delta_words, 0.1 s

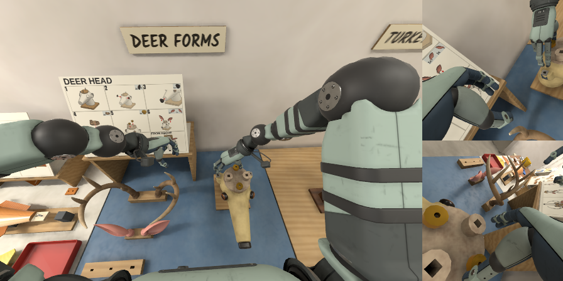R 71 511 295, 0 100 0, -99 0 -16, 81, tips 12 -13 102, 20 87 105, 5 88 105, -8 34 55. L -136 397 271, 24 97 -9, -38 0 -93, 41, tips 13 -13 105, 20 -66 105, 5 -66 105, -8 -34 55. Base. Head -3 48. Camera 750, 0 75 66, 100 0 0

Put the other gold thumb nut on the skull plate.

R left 6 near 8t502507503i500500500m500500500r500500500 L right 0 tipaway 0t500500500i500500500m500500500r500500500 B500500500
